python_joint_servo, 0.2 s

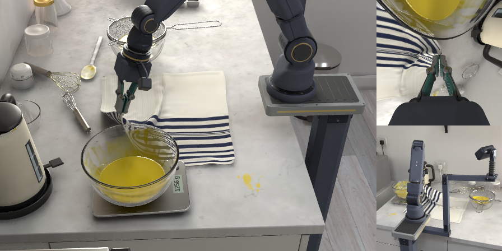R joints -3 22 18 107 -13 35 -82, 553 133 144, 29 8 -95, 90 33 30, 2. Camera 441 1156 879, -4 -79 -62, -100 4 0
arm.servo_j([-0.045, 0.381, 0.310, 1.863, -0.224, 0.618, -1.438])
arm.gripper.move(0.002)

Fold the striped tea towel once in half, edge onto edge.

arm.servo_j([-0.168, 0.329, 0.238, 1.873, -0.290, 0.747, -1.208])
arm.gripper.move(0.000)
